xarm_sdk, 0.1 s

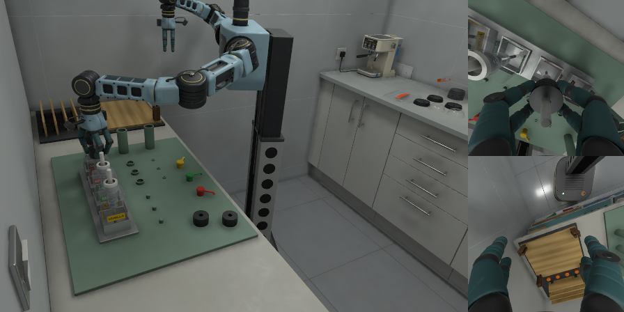R 340 -332 348, 0 0 -100, 0 100 0, 112, tips 19 -66 131, 19 66 131, -19 66 131, -19 -66 131. L 561 405 171, -1 0 -100, 74 -67 -1, 30, tips 19 23 130, 19 -23 130, -19 -21 130, -19 23 130. Base. Camera 299 1469 736, -15 -86 -48, -99 14 6
right.set_servo_cartesian([339.7, -332.0, 347.6, 179.9, -0.1, -180.0])
right.set_gripper_position(850)
right.move_thumb(18.6, -65.9, 131.2)
right.move_index(18.6, 65.7, 131.2)
right.move_middle(-18.6, 65.7, 131.2)
right.move_ring(-18.6, -65.7, 131.2)
left.set_servo_cartesian([561.1, 404.9, 170.5, -179.7, 0.2, 47.8])
left.set_gripper_position(225)
left.move_thumb(19.2, 22.9, 130.4)
left.move_index(18.6, -22.9, 130.4)
left.move_middle(-18.6, -21.4, 130.5)
left.move_ring(-18.6, 22.8, 130.5)
base.move(0.0, 0.0, 0.0)

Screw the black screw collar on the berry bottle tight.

right.set_servo_cartesian([339.8, -332.0, 347.6, 180.0, -0.1, -180.0])
left.set_servo_cartesian([561.1, 405.0, 169.9, -179.6, 0.2, 48.6])
left.set_gripper_position(110)
left.move_thumb(19.2, 19.9, 129.4)
left.move_index(18.6, -16.9, 128.4)
left.move_middle(-18.6, -16.4, 128.5)
left.move_ring(-18.6, 16.8, 128.5)
base.move(0.2, -0.1, 0.0)
